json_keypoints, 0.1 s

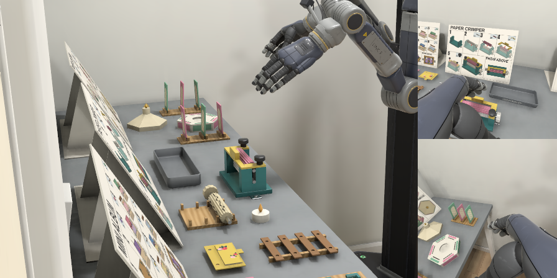R 262 -241 221, 67 -12 -74, -21 -98 -4, 96, tips 15 -12 123, 21 106 124, 4 106 125, -13 107 122, -28 104 102. L 508 120 240, 21 -57 -79, -95 -29 -5, 96, tips 15 12 123, 21 -106 124, 4 -106 125, -13 -107 122, -28 -104 102. Base. Camera 1459 1535 630, -45 -84 -30, -87 48 -4
{"right": {"points": [181.9, -226.8, 309.4, 274.1, -183.9, 223.2, 249.9, -297.3, 219.0], "thumb": [14.9, -12.0, 123.1], "index": [21.1, 105.7, 124.2], "middle": [3.9, 106.2, 125.3], "ring": [-12.6, 106.7, 121.6], "little": [-28.2, 104.4, 102.2]}, "left": {"points": [482.5, 188.4, 335.0, 452.6, 103.2, 237.0, 563.4, 137.2, 242.3], "thumb": [15.0, 12.0, 123.1], "index": [21.1, -105.6, 124.2], "middle": [4.0, -106.2, 125.3], "ring": [-12.6, -106.9, 121.5], "little": [-28.1, -104.4, 102.2]}, "base": [0.0, 0.0, 0.000]}

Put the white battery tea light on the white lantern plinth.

{"right": {"points": [182.0, -226.6, 289.0, 274.2, -183.6, 202.9, 250.0, -297.0, 198.6]}, "left": {"points": [482.7, 188.5, 335.4, 452.6, 103.3, 237.4, 563.4, 137.2, 242.6]}, "base": [0.0, -0.2, 0.000]}
